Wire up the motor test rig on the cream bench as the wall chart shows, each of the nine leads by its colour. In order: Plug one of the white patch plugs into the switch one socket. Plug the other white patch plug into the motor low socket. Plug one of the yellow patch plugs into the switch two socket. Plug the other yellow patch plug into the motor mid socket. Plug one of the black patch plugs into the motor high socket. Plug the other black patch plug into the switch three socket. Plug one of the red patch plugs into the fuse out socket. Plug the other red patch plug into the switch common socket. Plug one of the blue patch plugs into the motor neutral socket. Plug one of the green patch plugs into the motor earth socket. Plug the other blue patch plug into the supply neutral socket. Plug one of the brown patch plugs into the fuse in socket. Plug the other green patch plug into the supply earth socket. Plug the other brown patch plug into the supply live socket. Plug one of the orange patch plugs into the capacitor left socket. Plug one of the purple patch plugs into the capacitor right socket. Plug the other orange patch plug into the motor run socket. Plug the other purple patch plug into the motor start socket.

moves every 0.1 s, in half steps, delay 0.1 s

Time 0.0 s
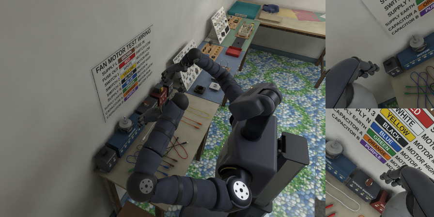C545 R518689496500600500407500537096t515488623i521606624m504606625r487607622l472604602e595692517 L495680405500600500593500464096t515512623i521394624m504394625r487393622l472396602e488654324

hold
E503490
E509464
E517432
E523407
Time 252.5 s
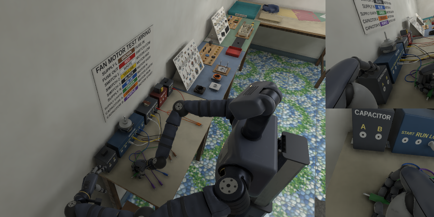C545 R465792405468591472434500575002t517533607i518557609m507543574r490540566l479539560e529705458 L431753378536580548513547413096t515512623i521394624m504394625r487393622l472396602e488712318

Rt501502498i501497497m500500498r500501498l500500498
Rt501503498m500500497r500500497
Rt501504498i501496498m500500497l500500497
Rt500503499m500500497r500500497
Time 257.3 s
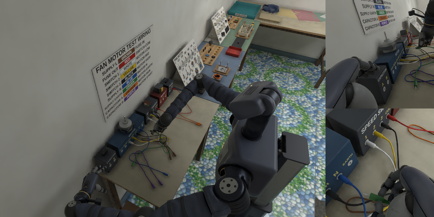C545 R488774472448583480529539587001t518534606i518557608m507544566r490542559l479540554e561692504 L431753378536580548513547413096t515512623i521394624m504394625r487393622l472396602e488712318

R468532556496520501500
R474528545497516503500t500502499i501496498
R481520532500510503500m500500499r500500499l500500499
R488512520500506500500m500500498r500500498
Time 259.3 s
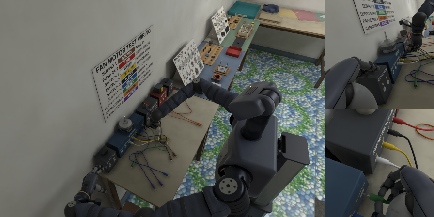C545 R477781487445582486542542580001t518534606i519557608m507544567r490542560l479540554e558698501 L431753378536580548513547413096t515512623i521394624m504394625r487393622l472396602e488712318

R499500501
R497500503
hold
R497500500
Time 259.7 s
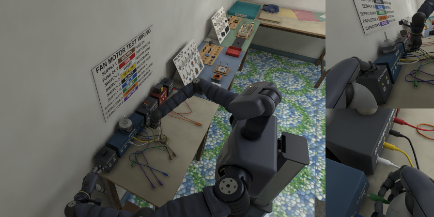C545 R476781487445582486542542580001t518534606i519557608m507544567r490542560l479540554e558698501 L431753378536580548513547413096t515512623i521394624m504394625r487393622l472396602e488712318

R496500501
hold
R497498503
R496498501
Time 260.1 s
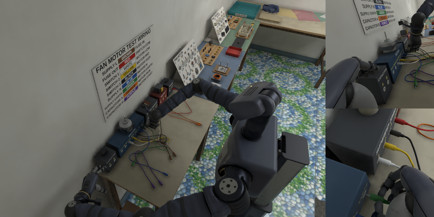C545 R476781487445582486542542580001t518534606i519557608m507544567r490542560l479540554e557698501 L431753378536580548513547413096t515512623i521394624m504394625r487393622l472396602e488712318

hold
R496500501t500502499
Rt500503499i500496498m500500499r500500499l500500499
Ri501495498m500500498r500501498l500501498
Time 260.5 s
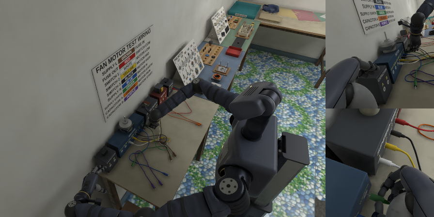C545 R475781488445582486542542580001t517534606i519557608m507544567r490542560l479540554e557698501 L431753378536580548513547413096t515512623i521394624m504394625r487393622l472396602e488712318

Rt501504498m500500497
Rt502507497i502493496
Rt502513493i502487492m500500499
R497500503t503520488i503481487
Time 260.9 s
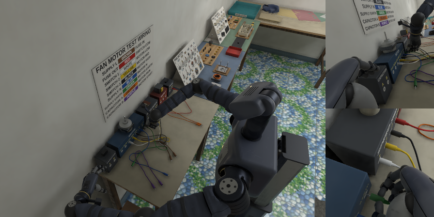C545 R475781488445582486542542580001t517534606i520556608m507544565r490543558l479541552e557698501 L431753378536580548513547413096t515512623i521394624m504394625r487393622l472396602e488712318

Ri503481487m500501499r500500499l500500499
R494498503t503520488i503480486
Rr499501498
R496496501t504520488m500500499
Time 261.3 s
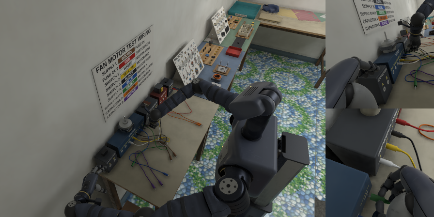C545 R475781488445582486542542580000t516535606i519555608m507545564r490543557l478541552e557698501 L431753378536580548513547413096t515512623i521394624m504394625r487393622l472396602e488712318

R494498503l500501499
R491498503
R490498504
R489498505
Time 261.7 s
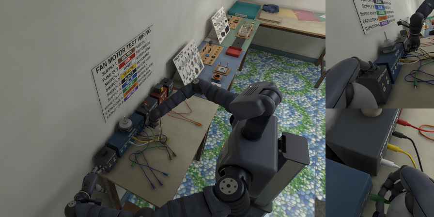C545 R474781488445582486543542580000t516536606i519556608m507545563r489543556l478542551e557698500 L431753378536580548513547413096t515512623i521394624m504394625r487393622l472396602e488712318

R486498505
R483498508
R483498508
R481498510
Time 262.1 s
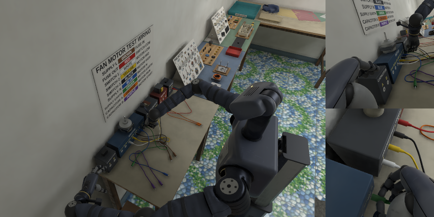C545 R473781489445582486543542580000t515536605i519556608m507545563r489543556l478542551e556698500 L431753378536580548513547413096t515512623i521394624m504394625r487393622l472396602e488712318

R483498508
R481498510
R480498511
R479498512
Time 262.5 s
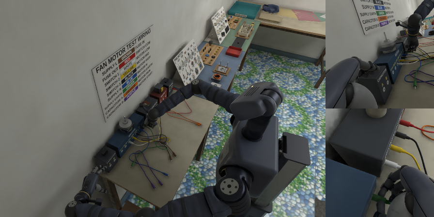C545 R473781489445582486543542580000t515536605i519556608m507545563r489543556l478542551e555698499 L431753378536580548513547413096t515512623i521394624m504394625r487393622l472396602e488712318

hold
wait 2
R484498510
R487498507
R491498505
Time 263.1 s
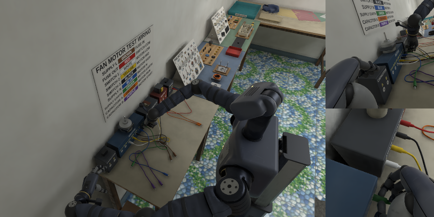C545 R472781489445582486543542580000t514536605i519556608m507545563r489543556l478542551e555699499 L431753378536580548513547413096t515512623i521394624m504394625r487393622l472396602e488712318

R494498503
R496498501
R500498500
R501498499
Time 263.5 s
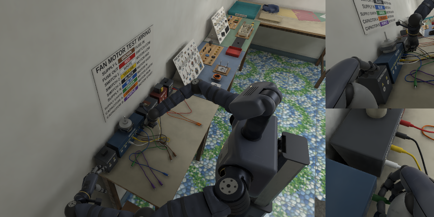C545 R473781489445582486543542580000t515536605i519556608m507545563r489543556l478542551e555698499 L431753378536580548513547413096t515512623i521394624m504394625r487393622l472396602e488712318

R504498496
hold
R503500497500500500500
hold
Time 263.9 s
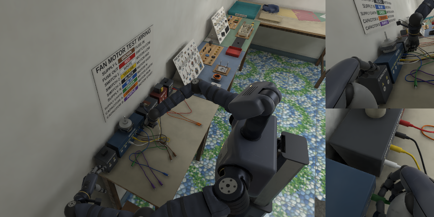C545 R473781489445582486543542580000t516536606i519556608m507545563r489543556l478542551e556698500 L431753378536580548514547413096t515512623i521394624m504394625r487393622l472396602e488712318

hold
Rt502511495i502489494
Rt499500500i500499500
Rt500498500i500501500
Rt500497500i500503500
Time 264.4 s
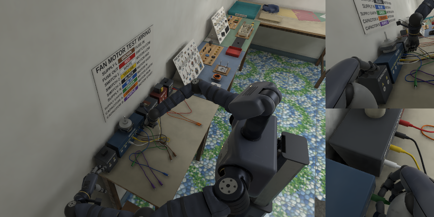C545 R473781489445582486543542580001t515535606i518557609m507545563r489543556l478542551e556698500 L431753378536580548513547413096t515512623i521394624m504394625r487393622l472396602e488712318

Rt501496499i500503499
Rt500493501i499509499m500499503r500499502l500499501
Rt501495501m500499506r500498505l501497503
Rt501498501i499505500r500499504l501498506
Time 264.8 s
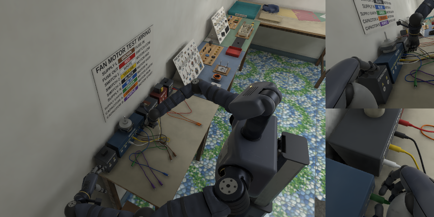C545 R473781489445582486543542580010t516529606i518563608m507544564r490543557l478542551e556698500 L431753378536580548513547413096t515512623i521394624m504394625r487393622l472396602e488712318

Rm500500506r501497504l501498505
Rm500500506r501498504l500500502
Rl500500502
Rr500500502
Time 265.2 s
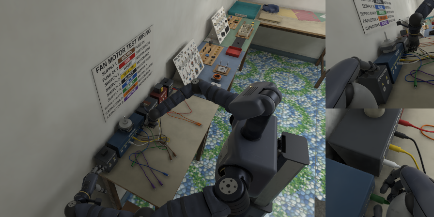C545 R473781489445582486543542580012t517528607i517566608m507544573r491540563l478539556e556698500 L431753378536580548513547413096t515512623i521394624m504394625r487393622l472396602e488712318

Rr500500502l501499502
Rl500500502
Rl500500502
Rr499501501
hold
R507490502t500499500
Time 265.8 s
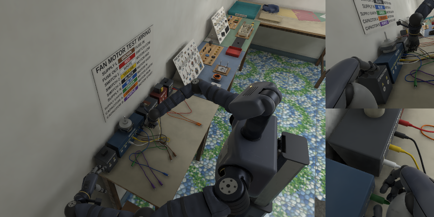C545 R473781489445582486543542580012t517528607i517566608m507544574r490540566l478539560e556698500 L431753378536580548513547413096t515512623i521394624m504394625r487393622l472396602e488712318

R518476502
R535462499500502500500
R553456491500506500500
R558460477500514500500e524472519
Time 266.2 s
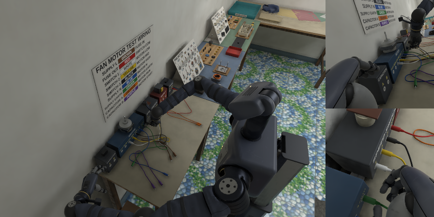C545 R479775489444582487543542580013t517527607i517566608m507544574r490540566l478539560e560695503 L431753378536580548513547413096t515512623i521394624m504394625r487393622l472396602e488712318

R547472463501524499500
R535484458503532497500
R525490457503534497500
R518494458502534496500
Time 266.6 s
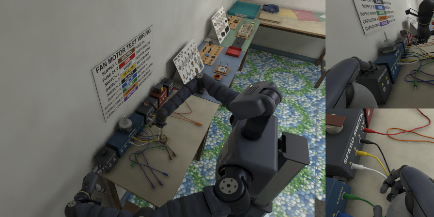C545 R489770482444583499558541571013t517527607i517566608m507544574r490540566l478539560e562692505 L431753378536580548513547413096t515512623i521394624m504394625r487393622l472396602e488712318

R515494461500534497500
R514494462501534499500
R511496462503534497500
R508498462502534496500
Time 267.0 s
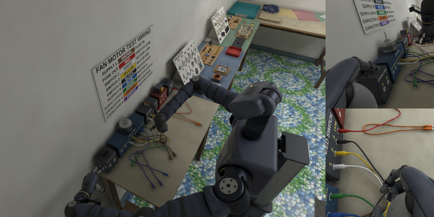C545 R492768473447583514575539554013t517527607i517566608m507544574r490540566l478539560e555693500 L431753378536580548513547413096t515512623i521394624m504394625r487393622l472396602e488712318

R508498462500534497500
R508498465500534497500
R509498466502534496500
R509498466502534496500
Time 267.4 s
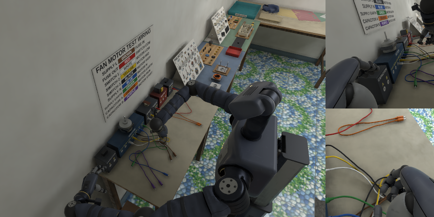C545 R494768466454584528587536532013t517527607i517566608m507544574r490540566l478539560e548696493 L431753378536580548513547413096t515512623i521394624m504394625r487393622l472396602e488712318

R508498465500534497500e475506471
R509500466500534497500e475496471
R512500466502534496500e474488473
R512500466500532494500e474486473
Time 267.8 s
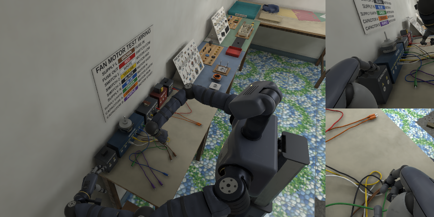C545 R497768459466585539594534509013t517527607i517566608m507544574r490540566l478539560e543698487 L431753378536580548513547413096t515512623i521394624m504394625r487393622l472396602e488712318

R512500466499532496500e479492476
R509502466499534496500
R509504466499534496500
R509504466497534494500e483500477
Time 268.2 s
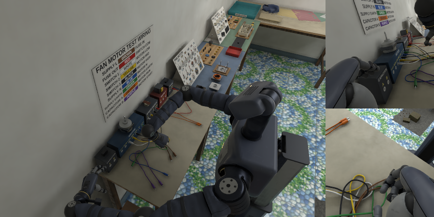C545 R500768452480586546594530484013t517527607i517566608m507544574r490540566l478539560e538696481 L431753378536580548513547413096t515512623i521394624m504394625r487393622l472396602e488712318

R509504466499534493500e485494478
R508504468497534494500e489504483
R508506468497532494500
R506506469497532494500
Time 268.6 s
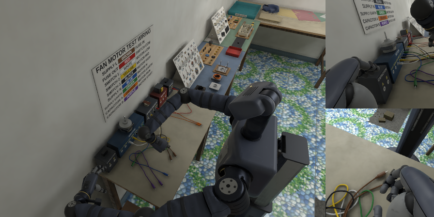C545 R502769444496588548588526460013t517527607i517566608m507544574r490540566l478539560e536697477 L431753378536580548514547413096t515512623i521394624m504394625r487393622l472396602e488712318

R506506469496534496500
R505506470496534496500
R505506470496532496500
R505506470496532496500
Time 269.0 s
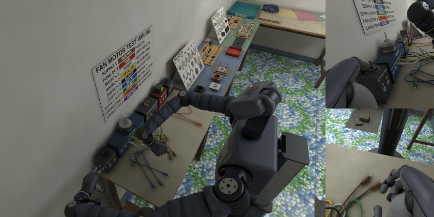C545 R504771437512588545576521439013t517527607i517566608m507544574r490540566l478539560e535700475 L431753378536580548513547413096t515512623i521394624m504394625r487393622l472396602e488712318

R505506473496534496500
R503508472494534497500
R502506473494534497500
R503508475494534497500
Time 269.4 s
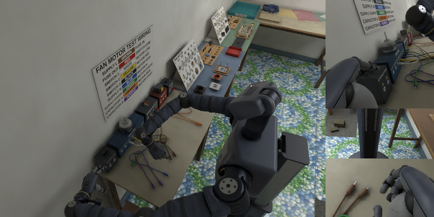C545 R505772431525589537558517421013t517527607i517566608m507544574r490540566l478539560e536704475 L431753378536580548513547413096t515512623i521394624m504394625r487393622l472396602e488712318

R502508476494534497500
R502508476496532498500
R501510475496532498500
R501510475494534500500
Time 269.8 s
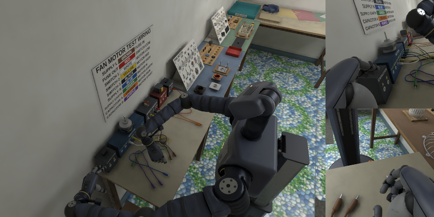C545 R506774425535590527537513408013t517527607i517566608m507544574r490540566l478539560e538707476 L431753378536580548513547413096t515512623i521394624m504394625r487393622l472396602e488712318

R500510477494534500500
R502512479494534500500
R502512479494534500500
R502512479494534500500
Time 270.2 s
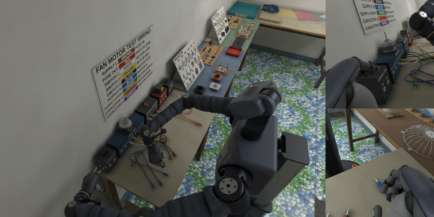C545 R506776419541590513512509401013t517527607i517566608m507544574r490540566l478539560e541710480 L431753378536580548513547413096t515512623i521394624m504394625r487393622l472396602e488712318

R499514479494534500500
R498516477494534500500
R499516479496534501500
R498516480496534501500
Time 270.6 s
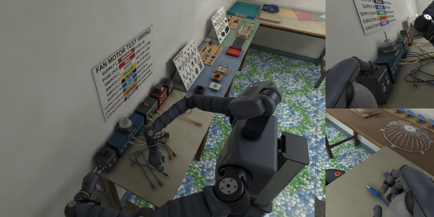C545 R506780413543590498486505401013t517527607i517566608m507544574r490540566l478539560e546714484 L431753378536580548513547413096t515512623i521394624m504394625r487393622l472396602e488712318

R499516482494534503500
R500516483494530503500
R500516486496526501500
R500512486497522500500
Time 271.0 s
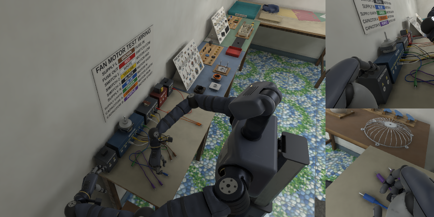C545 R506783409540591485463501407013t517527607i517566608m507544574r490540566l478539560e551717488 L431753378536580548513547413096t515512623i521394624m504394625r487393622l472396602e488712318

R500508492499516501500
R500504494499508501500
hold
R500500500
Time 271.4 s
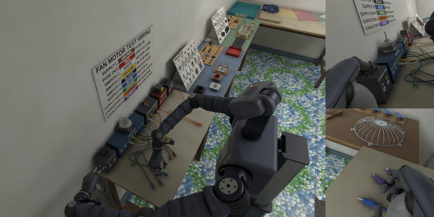C545 R506785407538590480454500411013t517527607i517566608m507544574r490540566l478539560e553718489 L431753378536580548513547413096t515512623i521394624m504394625r487393622l472396602e488712318

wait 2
R503508500
R508514500
R510518499501502501500
R509518497
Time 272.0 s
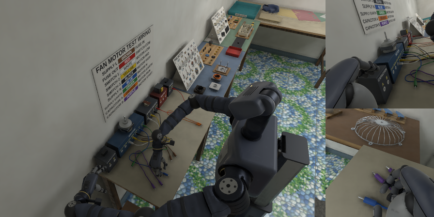C545 R507786407538590480454500411013t517527607i517566608m507544574r490540566l478539560e554719489 L431753378536580548513547413096t515512623i521394624m504394625r487393622l472396602e488712318

R509518497
R510516499
R507510499
hold
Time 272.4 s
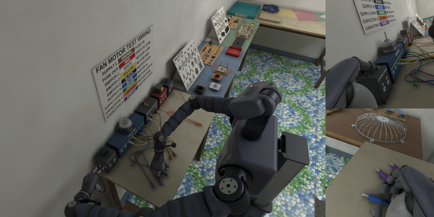C545 R508790407537591480453500412013t517527607i517566608m507544574r490540566l478539560e555720489 L431753378536580548513547413096t515512623i521394624m504394625r487393622l472396602e488712318

hold
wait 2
R500504500
R500506500
R501506499
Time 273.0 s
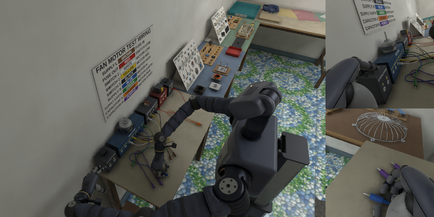C545 R509791407537591480453500412013t517527607i517566608m507544574r490540566l478539560e555721489 L431753378536580548513547413096t515512623i521394624m504394625r487393622l472396602e488712318

R500504500
R500504500
R500506500
R500506500
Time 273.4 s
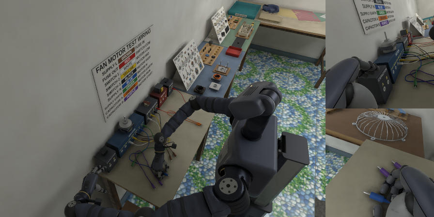C545 R509792407537591480453500412013t517527607i517566608m507544574r490540566l478539560e555721488 L431753378536580548513547413096t515512623i521394624m504394625r487393622l472396602e488712318

R500500500i500501500
hold
hold
hold
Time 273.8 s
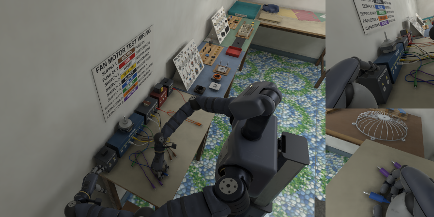C545 R509792407537591481453500412013t517527607i517567608m507544574r490540566l478539560e555721488 L431753378536580548513547413096t515512623i521394624m504394625r487393622l472396602e488712318

Rt500501500
hold
R501500499t500505500i500495500
hold
Ri501495500
R501502501i501495500
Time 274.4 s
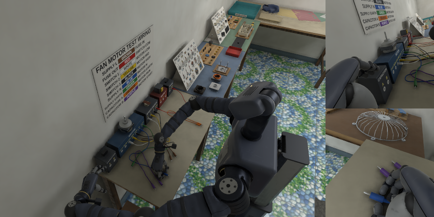C545 R509792406537591480453500412007t517531607i518563608m507544574r490540566l478539560e555721488 L431753378536580548513547413096t515512623i521394624m504394625r487393622l472396602e488712318

Rt500501500i501495500
R500502500t500502500i500495500
Rt500503500i500495500
Rt500504500i500497500
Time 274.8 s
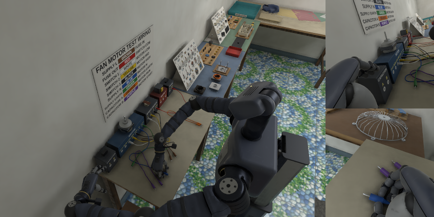C545 R509792406537591480453500412002t518533607i518557608m507544574r490540566l478539560e555722488 L431753378536580548513547413096t515512623i521394624m504394625r487393622l472396602e488712318

Rt500501499i500498499l501500499
Rt500502498i501497497m500500497r500500497l501500497
hold
Rt500503499i501497499m500500497r500500497
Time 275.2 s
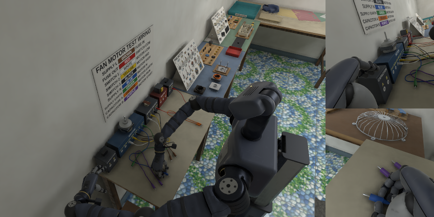C545 R509792406537591480453500412001t518534606i519556607m507544572r490540564l479539558e555722488 L431753378536580548513547413096t515512623i521394624m504394625r487393622l472396602e488712318

Rt500502500m500500497r500500497l500500498
Rm500500497
Ri500497499r500501498l500501498
Rt500502499
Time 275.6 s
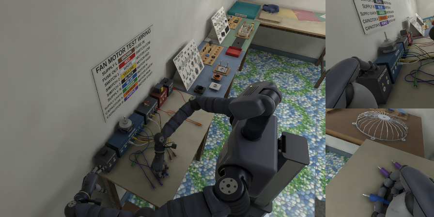C545 R509792407537591480453500412001t518534606i519556608m507544569r490540561l479539556e555722488 L431753378536580548513547413096t515512623i521394624m504394625r487393622l472396602e488712318

Rt500503499m500500499r500501499
Rt500504498i501495498m500500498r500501498l500500499
Rt500505497i501494497m500500497l500501498
R500498500m500500497r500501497
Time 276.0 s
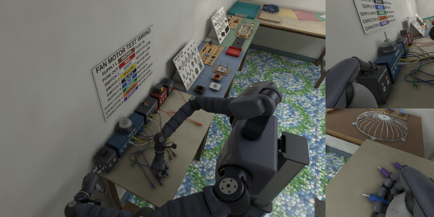C545 R509792406537591480453500412001t518534606i519556608m507544567r490541559l478540554e555722488 L431753378536580548513547413096t515512623i521394624m504394625r487393622l472396602e488712318

R500492500t500504498i500496498l500501498
R499484501t500502499i500497499m500501499
R499480501m500500501r500500501l501499501
R500484500m500500502r500500502
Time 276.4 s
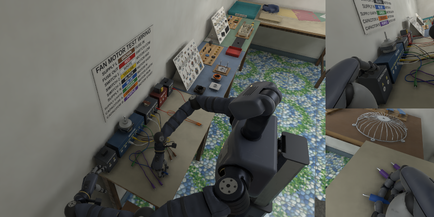C545 R509790407537591480453500412001t518534606i518556608m507544564r490542557l478542552e555721489 L431753378536580548513547413096t515512623i521394624m504394625r487393622l472396602e488712318

R503492500t500502499m500500503
hold
hold
R501496504499492499500
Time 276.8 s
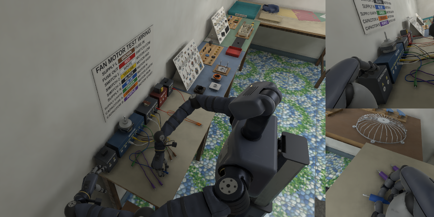C545 R509788407537591480453500412001t518534606i518556608m507544567r490542559l479540554e555720490 L431753378536580548513547413096t515512623i521394624m504394625r487393622l472396602e488712318

R504490507500484497500
R508482511501476499500
R512478519503470500500
R514478523504468499500
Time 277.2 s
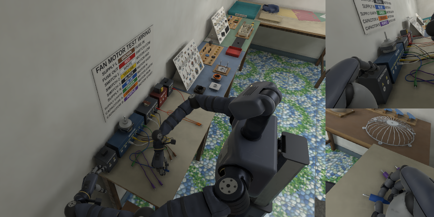C545 R510786409540591486466501406001t518534606i518556608m507544567r490542559l479540554e553719489 L431753378536580548513547413096t515512623i521394624m504394625r487393622l472396602e488712318

R514480526504466499500
R512482527504466499500
R514484529504466499500
R515484533504466499500
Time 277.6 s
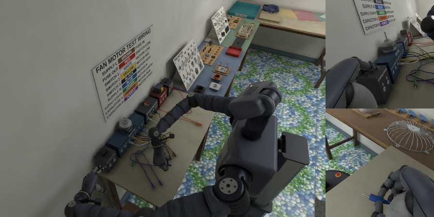C545 R513782415542591500490504401001t518534606i518556608m507544567r490542559l479540554e550715488 L431753378536580548513547413096t515512623i521394624m504394625r487393622l472396602e488712318

R516484534504466499500
R516486534504466499500
R516490537504466502500i501496497r500500501l500500501
R516492540504466502500i501496498
